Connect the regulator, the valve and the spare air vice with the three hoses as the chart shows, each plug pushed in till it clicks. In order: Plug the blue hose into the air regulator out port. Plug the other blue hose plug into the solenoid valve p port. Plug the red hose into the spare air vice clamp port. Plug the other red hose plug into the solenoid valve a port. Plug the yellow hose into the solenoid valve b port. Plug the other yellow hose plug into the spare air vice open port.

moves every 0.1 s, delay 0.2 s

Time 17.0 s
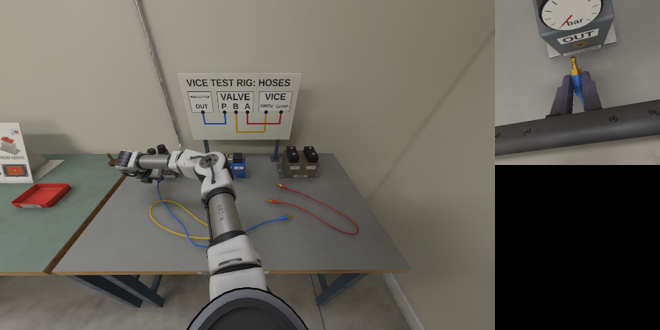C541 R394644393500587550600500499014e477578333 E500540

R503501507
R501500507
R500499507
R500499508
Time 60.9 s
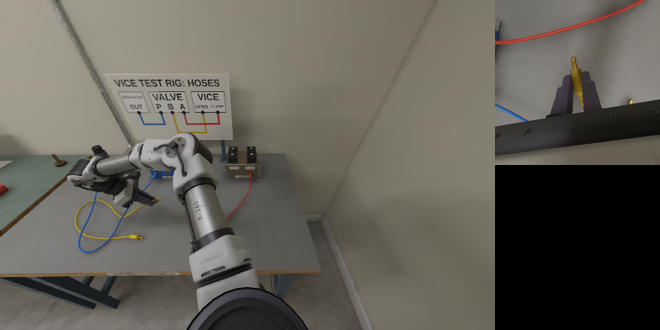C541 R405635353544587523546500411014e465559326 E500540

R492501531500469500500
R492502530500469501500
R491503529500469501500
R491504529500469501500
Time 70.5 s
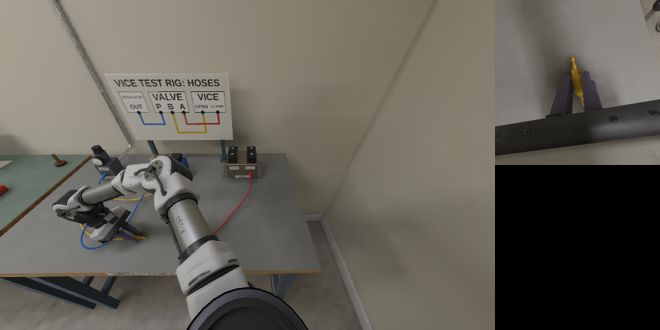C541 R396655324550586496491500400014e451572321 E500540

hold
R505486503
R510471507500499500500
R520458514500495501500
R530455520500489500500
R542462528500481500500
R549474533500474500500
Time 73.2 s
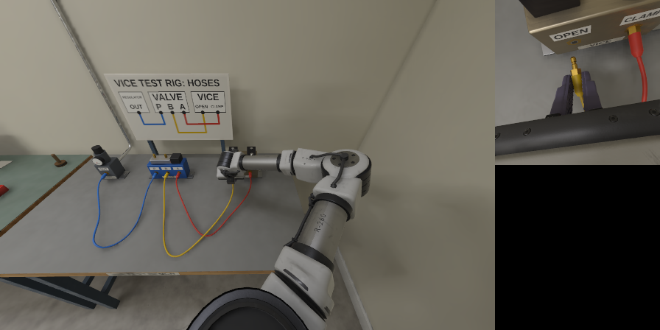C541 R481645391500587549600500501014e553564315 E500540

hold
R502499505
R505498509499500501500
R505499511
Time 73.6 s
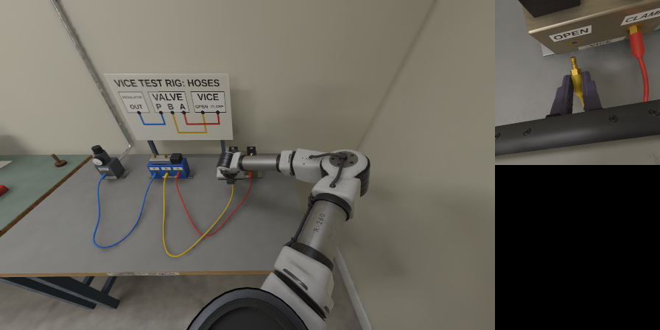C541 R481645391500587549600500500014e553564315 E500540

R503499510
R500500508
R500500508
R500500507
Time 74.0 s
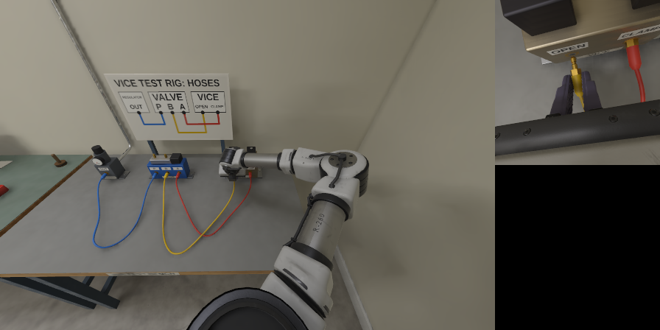C541 R483644395499587548600501500014e553564315 E500540

R500500508
R500500508
R500500510
R500500510
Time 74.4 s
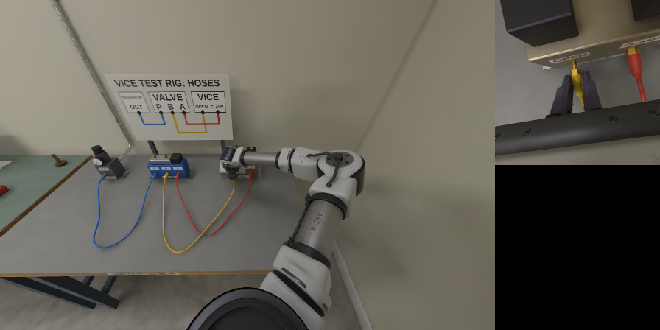C541 R483644398499588548600501500014e551565317 E500540

R500500510
R500500512
R500500514
hold
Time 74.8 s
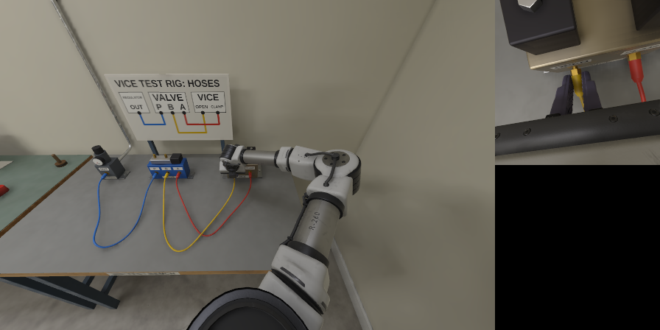C541 R483644400499588547600501500014e550566318 E500540

R500500510
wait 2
R500500506
R500501502
R500501500
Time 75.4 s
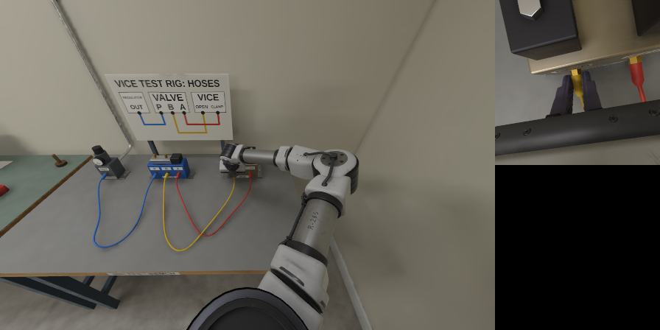C541 R483644401499589546600501500014e549566318 E500540

R500500499
R500500499
hold
hold
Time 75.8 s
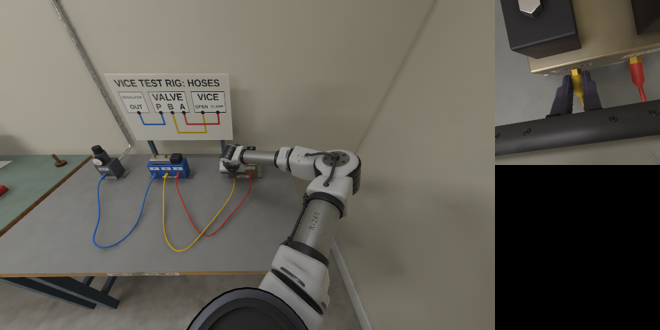C541 R483644400499587549600501500014e550565317 E500540

R500500499500500500522
hold
hold
hold
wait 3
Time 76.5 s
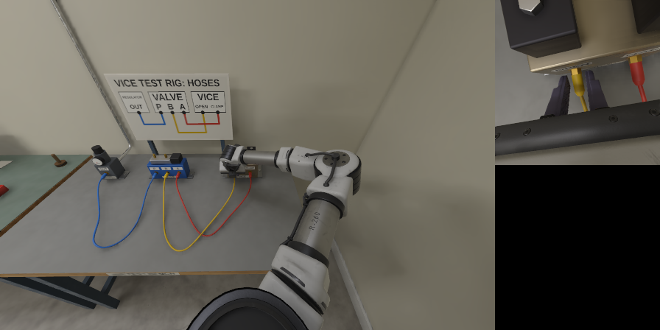C541 R483644400499587549600501500031e550565317 E500540

hold
R500494496
R500482490
R500467482
R501455476
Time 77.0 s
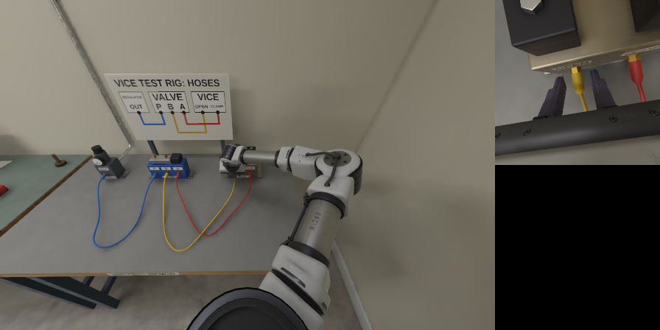C541 R483642398499587549600501500036e551563316 E500540

R500447471e513473480
R500442469500500499500e517483479
R499441468e518494481
R500440468501500500500e516493481
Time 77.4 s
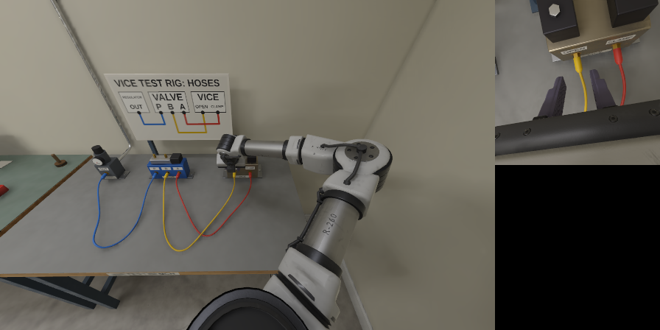C541 R483625389499587549600501500036e555555310 E500540

R500443469e513495484
R500447472e510496488
R500457477500500499500e505494492
R500468483
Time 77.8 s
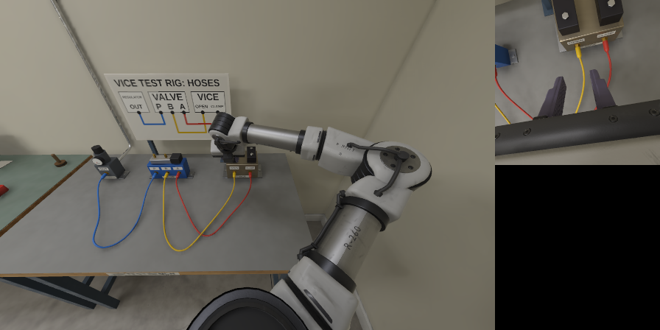C541 R483601376500587550600500500036e561551303 E500540

R500480489
R500490495
hold
hold
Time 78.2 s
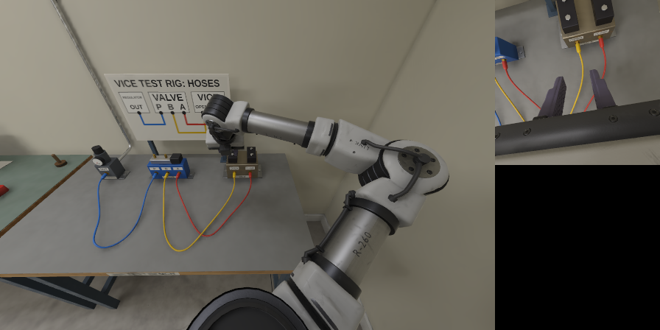C541 R483590370500586550600499500036e563549299 E500540

hold
hold
hold
hold
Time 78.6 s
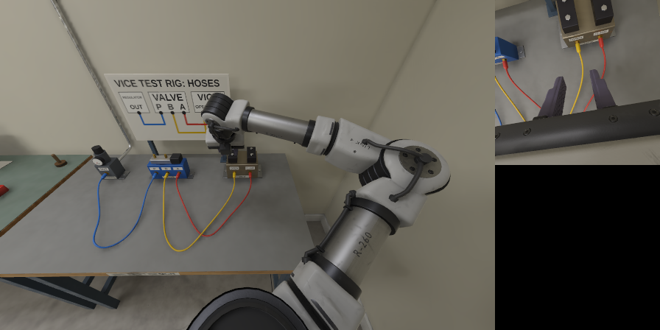C541 R483590370500586550600499500036e563548299 E500540

hold
hold
hold
hold
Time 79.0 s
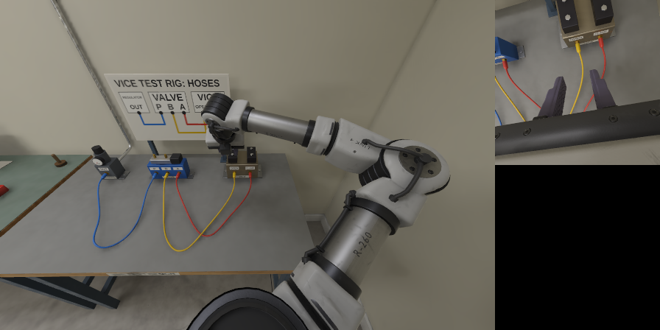C541 R483590370500587550600499500036e563548299 E500540

done
